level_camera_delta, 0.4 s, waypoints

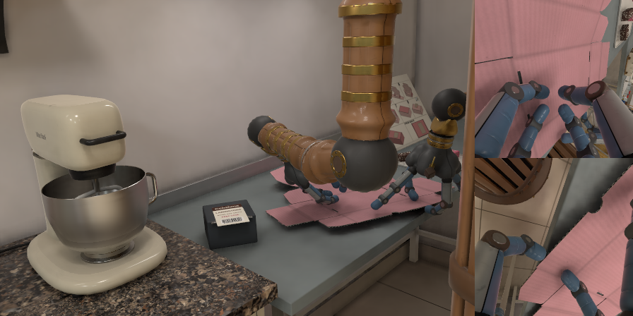R 455 477 1063, -15 98 15, -26 -19 95, 40, tips 0 -30 163, 144 0 160, 0 30 162, -146 0 157. L 238 440 1131, 68 71 20, 28 -50 82, 28, tips 0 23 179, 24 0 179, 0 -24 179, -24 0 179. Base. Camera 1351, -2 27 96, 100 8 0

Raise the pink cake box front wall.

R501502499508495501501t500500500i503500497m500500501 L500500500500500500499t500500500i499500500m500500500r501500500 B500500500
